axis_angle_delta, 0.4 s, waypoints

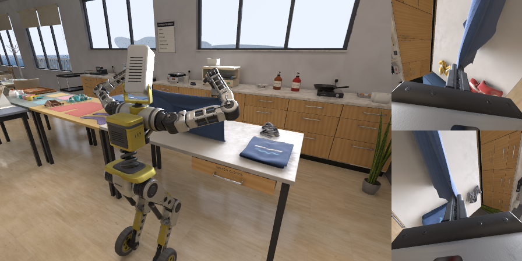R 472 -302 1161, 62 0 -78, 78 1 62, 3. L 467 323 1161, 62 1 -78, -78 0 -62, 4. Base. Camera -725 -811 1448, 80 47 -37, 51 -86 1

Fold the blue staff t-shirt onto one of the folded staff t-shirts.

right position: -3.0 -0.2 5.8; rotation: 0.02 -1.00 0.00 9.4; gripper: 0.1
left position: -3.0 -0.2 5.7; rotation: -0.01 -1.00 0.00 9.0; gripper: 0.1
